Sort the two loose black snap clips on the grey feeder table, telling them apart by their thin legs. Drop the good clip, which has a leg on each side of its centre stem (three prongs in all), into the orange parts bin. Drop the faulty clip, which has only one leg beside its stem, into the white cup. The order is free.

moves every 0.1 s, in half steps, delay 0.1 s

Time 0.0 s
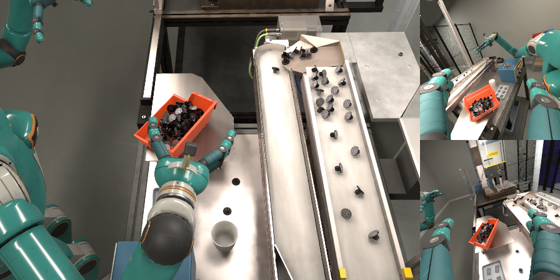C555 R488646356512522597597520484126t500425646i512574647m488574647e443692276 L405650450557507418422535449126t500575645i512426647m488426647e334709487

hold
R501502501
R503508506497500503500
R505518514491502505500e506496503
R508530526486504508500e508496506
R512542533481506509500e511496509
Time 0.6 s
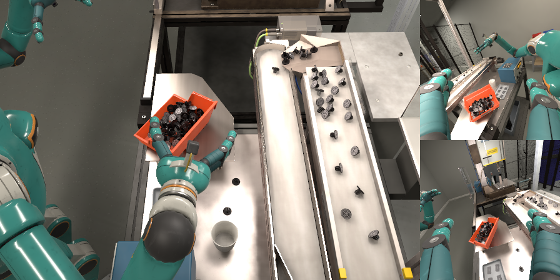C555 R489650359512528595596523481126t500425646i512574647m488574647e444691277 L405650450557507418422535449126t500575645i512426647m488426647e334709487

R515554539477510514500e514490509
R516568543473512515500e515486507
R516576543469514513500e517484509
R517582541466518513500e521484516
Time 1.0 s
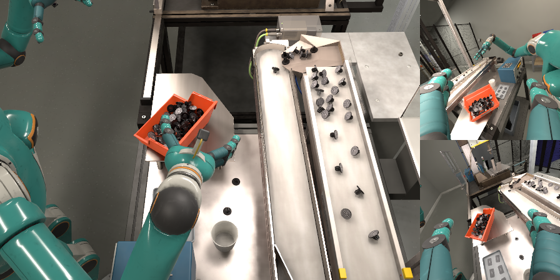C555 R492662366514545588592527471126t500425646i512574647m488574647e448689279 L405650450557507418422535449126t500575645i512426647m488426647e334709487

R516588540463520513500e522482518
R515594533460524510500e522482518
R515594524459526506500e521478513
R515592519460530502500e522478518
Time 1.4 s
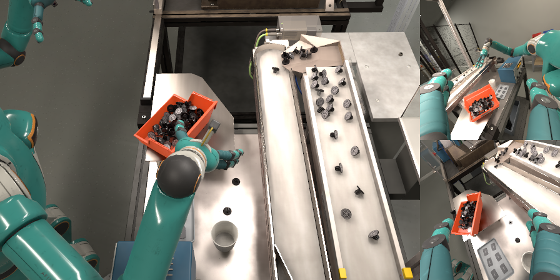C555 R496683374522570568583524449126t500425646i512574647m488574647e452685283 L405650450557507418422535449126t500575645i512426647m488426647e334709487

R515588510463532496500e519474515
R516580502465532492500e518474513
R516574493468530486500e517476515
R516564488471530481500
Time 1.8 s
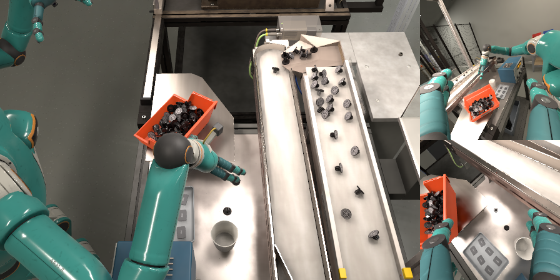C555 R499702375537584540569504427126t500425646i512574647m488574647e457679286 L405650450557507418422535449126t500575645i512426647m488426647e334709487

R515556483475530480500
R513544479481528477500e512476510
R512536478487524474500e508474506
R512528478488520473500e508474506
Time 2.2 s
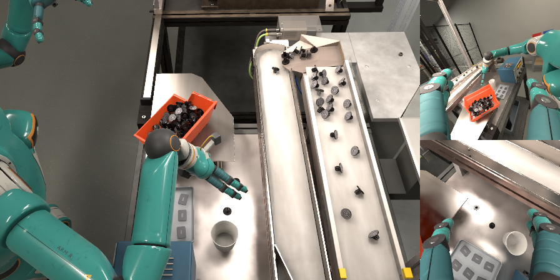C555 R503715370559580513548478415126t500425646i512574647m488574647e459674288 L405650450557507418422535449126t500575645i512426647m488426647e334709487

R509518480492516474500e507476507
R505514482496514476500e506480506
R503510483499512476500e504482504
R502508484499508479500e503484503
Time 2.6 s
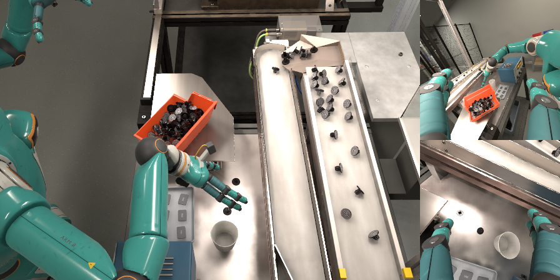C555 R505718366572569503535467412126t500425646i512574647m488574647e461670290 L405650450557507418422535449126t500575645i512426647m488426647e334709487

R502502487502506482500e501484501
R500504489502506484500e503488500
R500500492502504487500e501490499
R500500494502502493500
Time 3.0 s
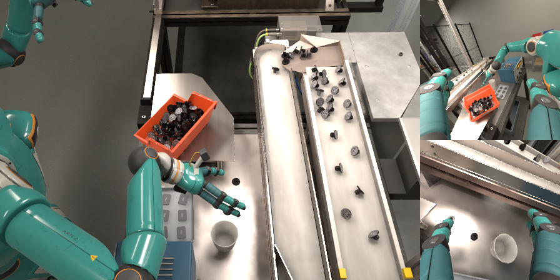C555 R505718363582558500525464410126t500425646i512574647m488574647e461667290 L405650450557507418422535449126t500575645i512426647m488426647e334709487

R500500497502500496500
hold
hold
R493506501500502500500t500502500i500499500m500499500
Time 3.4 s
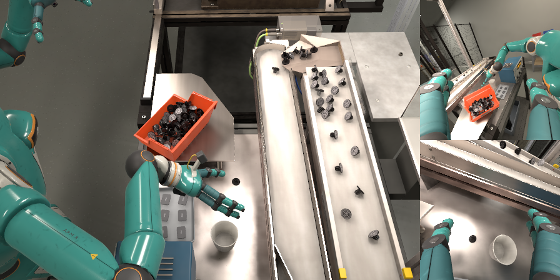C555 R505718362583556500525464410126t500425646i512574647m488574647e461667290 L405650450557507418422535449126t500575645i512426647m488426647e334709487

R484514501499504501500t500510500i500490500m500490500
R472526505499506501500t500512500i500488500m500488500
R463536508500508500500t500511500i500489500m500489500e508554523
R454544510501510501500t500508499i500490499m500490499e515544533
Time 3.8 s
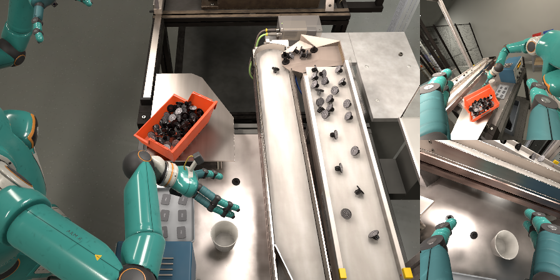C555 R499723363582556497521464409109t500436646i512562647m488562647e462676293 L405650450557507418422535449126t500575645i512426647m488426647e334709487

R452546510500510503500t500506500i500489500m500489500e524518546
R453548509500510503500t500506500i500489500m500489500e530500557
R456546509500510503500t500506500i500488500m500488500e527500557
R462542506500510503500t500507500i500489500m500489500e520510550
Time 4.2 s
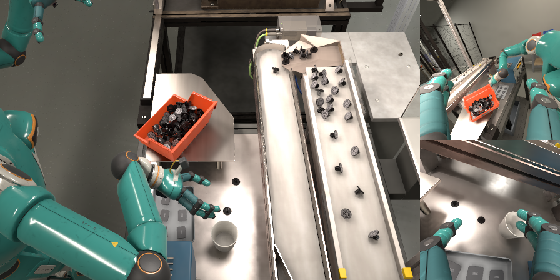C555 R490732365581557492516464408092t500443646i512552647m488552647e468678304 L405650450557507418422535449126t500575645i512426647m488426647e334709487

R470536503500508503500t500508500i500489500m500489500e514514541
R480526502500506503500t500508500i500488500m500488500e509512527
R489514503t500509500i500488500m500488500e504508516
R493506501t500509500i500488500m500488500
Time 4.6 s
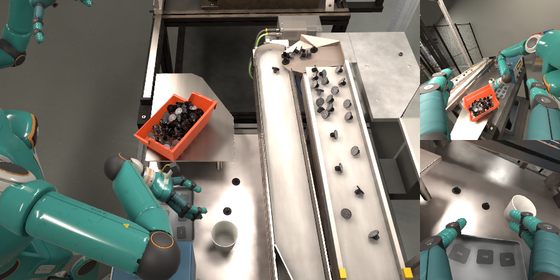C555 R484739366580558487511464407070t500452646i512538647m488538647e470681310 L405650450557507418422535449126t500575645i512426647m488426647e334709487

Rt500509500i500488500m500488500
Rt500509500i500488500m500488500
Rt500512500i500489500m500489500
Rt500512500i500494500m500494500
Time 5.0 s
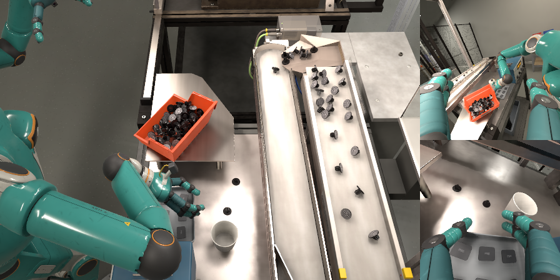C555 R484739366580559487511464407046t500462646i512525647m488525647e470681310 L405650450557507418422535449126t500575645i512426647m488426647e334709487

Rt500512500i500496500m500496500
Rt500506500
Rt500505498i500494498m500494498
R503502500t500504500i500499500m500499500
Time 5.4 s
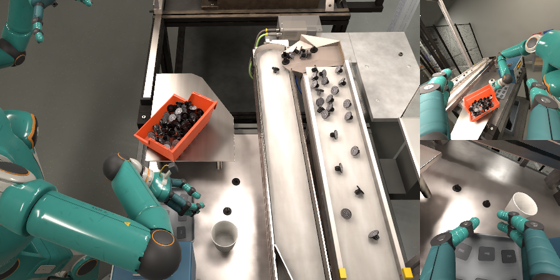C555 R484739366580559487511464407029t500474646i512520647m488520647e470681310 L405650450557507418422535449126t500575645i512426647m488426647e334709487

R510502499t500506499i500496499m500496499
R518504499t500512497i500492498m500492498
R534510501t500501500i500501500m500501500
R547514505499500499500t500500501i500504501m500504501e503486500
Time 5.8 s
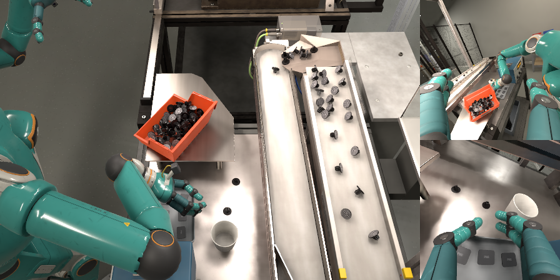C555 R488741366580559487511464407013t500483644i512513645m488513645e470679309 L405650450557507418422535449126t500575645i512426647m488426647e334709487

R548516510t500496502e504488507
R541516511e504494510
R525514509501500499500i500501500m500501500e504498510
R514510506
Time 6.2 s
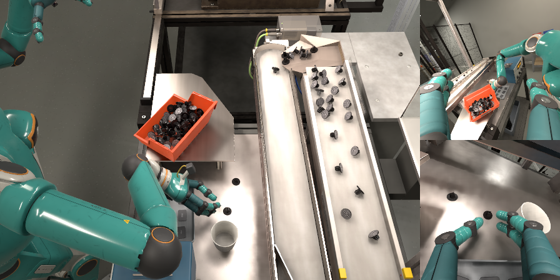C555 R497744368581558486510464407022t500480645i512519647m488519647e471678311 L405650450557507418422535449126t500575645i512426647m488426647e334709487

R507502504
hold
hold
R509504497
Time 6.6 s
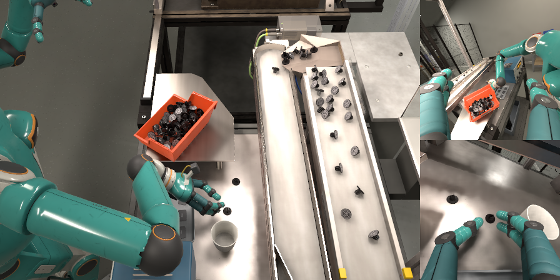C555 R498744368581557487511464407022t500480645i512519646m488519646e471678312 L405650450557507418422535449126t500575645i512426647m488426647e334709487

R520510495e501490499
R533516494500498500500e504482502
R536518494e504480504
R526518495e504486507
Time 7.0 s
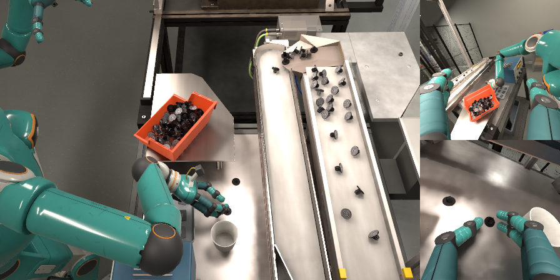C555 R503747367581557487511464407022t500480645i512519646m488519646e471675312 L405650450557507418422535449126t500575645i512426647m488426647e334709487

R510514499e505490511
R500512500e504496510
hold
hold
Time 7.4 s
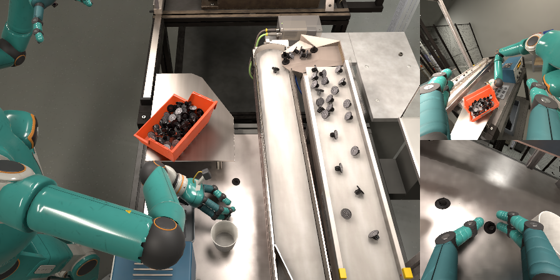C555 R505749367581557488511464407021t500481645i512519646m488519646e472674314 L405650450557507418422535449126t500575645i512426647m488426647e334709487

Rt500503500i500496500m500496500
Rt500504500i500495500m500495500
hold
Rt500503501i500495500m500495500
